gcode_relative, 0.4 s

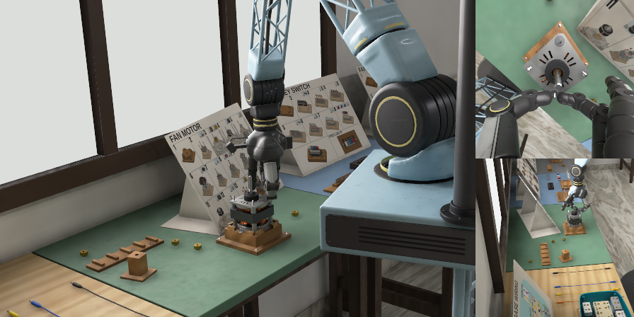R 490 -290 920, 0 0 -100, 52 -85 0, 7, tips 0 -17 158, 30 100 174, 0 14 160, -30 101 174. Base. Camera -184 1257 1524, 42 -86 -29, -90 -42 -6

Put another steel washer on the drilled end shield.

G91 G1 X0.0 Y0.0 Z0.0 A0.0 B0.0 C0.0 S11.3
M100 (index) 0.0 18.6 -13.5
M100 (middle) 0.0 0.9 -0.1
M100 (ring) 0.0 17.7 -12.7
